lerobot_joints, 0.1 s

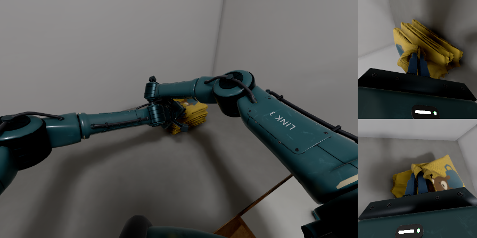R joints 93 1 -121 46 -117 61 45, 725 -118 870, 65 -35 -68, 10 -84 53, 6. L joints 85 2 -105 70 42 -27 120, 611 -159 871, 60 -59 -54, -2 67 -75, 5. Torso joints 326. Base. Head -14 39. Camera 112 -21 1265, 75 -19 -63, -25 -97 0
{"right_j1.pos": 92.5, "right_j2.pos": 0.9, "right_j3.pos": -120.7, "right_j4.pos": 46.0, "right_j5.pos": -117.2, "right_j6.pos": 61.2, "right_j7.pos": 44.8, "right_grip.pos": 5, "left_j1.pos": 84.6, "left_j2.pos": 2.4, "left_j3.pos": -104.9, "left_j4.pos": 69.7, "left_j5.pos": 42.3, "left_j6.pos": -26.9, "left_j7.pos": 120.1, "left_grip.pos": 4, "t1.pos": 325.6, "forward.pos": 0.0, "left.pos": 0.0, "turn_left.pos": 0.0, "pan.pos": -14.3, "tilt.pos": 39.0}

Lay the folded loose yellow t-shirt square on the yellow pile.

{"right_j1.pos": 91.8, "right_j2.pos": 0.7, "right_j3.pos": -120.6, "right_j4.pos": 45.4, "right_j5.pos": -117.1, "right_j6.pos": 60.6, "right_j7.pos": 44.7, "right_grip.pos": 4, "left_j1.pos": 84.0, "left_j2.pos": 2.5, "left_j3.pos": -104.9, "left_j4.pos": 69.5, "left_j5.pos": 41.9, "left_j6.pos": -27.0, "left_j7.pos": 120.1, "left_grip.pos": 0, "t1.pos": 325.5, "forward.pos": 0.0, "left.pos": 0.0, "turn_left.pos": 0.0, "pan.pos": -14.2, "tilt.pos": 39.2}
